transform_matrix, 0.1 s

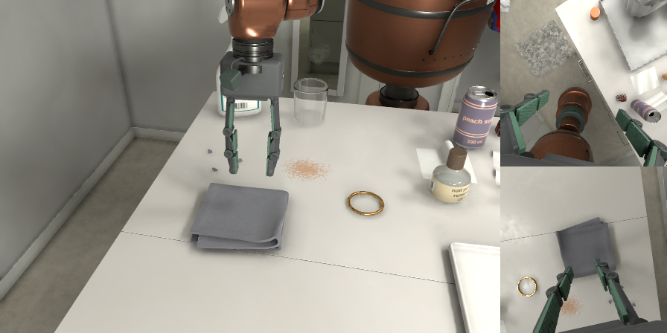R 395 -817 104, 12 -10 -99, -63 -78 0, 50. L 511 -1 272, 0 0 -100, 0 -100 0, 138. Camera 970 -1164 571, -70 42 -58, 52 85 -2
right matrix: 0.768 -0.630 0.117 0.395 -0.622 -0.776 -0.100 -0.817 0.153 0.004 -0.988 0.104; gripper: 0.050
left matrix: 1.000 0.000 0.000 0.511 0.000 -1.000 0.000 -0.001 0.000 0.000 -1.000 0.272; gripper: 0.138

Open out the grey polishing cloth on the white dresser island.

right matrix: 0.740 -0.661 0.124 0.391 -0.652 -0.750 -0.109 -0.840 0.165 0.001 -0.986 0.093; gripper: 0.030
left matrix: 1.000 0.001 -0.001 0.511 0.001 -1.000 0.000 -0.001 -0.001 0.000 -1.000 0.272
